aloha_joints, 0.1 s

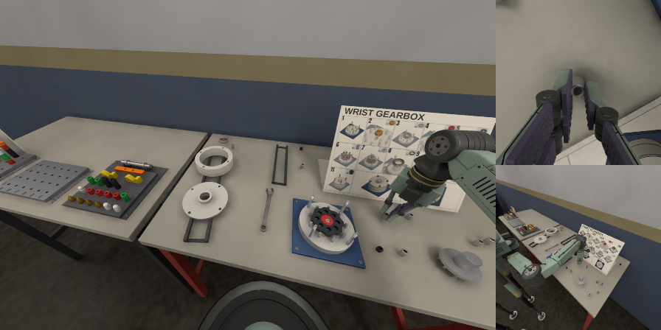R joints 93 101 -83 98 102 -95 -136, 605 -346 37, 0 0 -100, 61 79 0, 11. Torso joints 610. Base. Head 12 42. Camera 238 17 487, 73 15 -67, 21 -98 0
[1.617, 1.764, -1.448, 1.711, 1.781, -1.658, -2.370, 0.09, 0.610, 0.000, 0.000, 0.000, 0.210, 0.735]

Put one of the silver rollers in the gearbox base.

[1.620, 1.801, -1.426, 1.715, 1.821, -1.673, -2.343, 0.00, 0.611, 0.000, 0.000, 0.000, 0.212, 0.735]
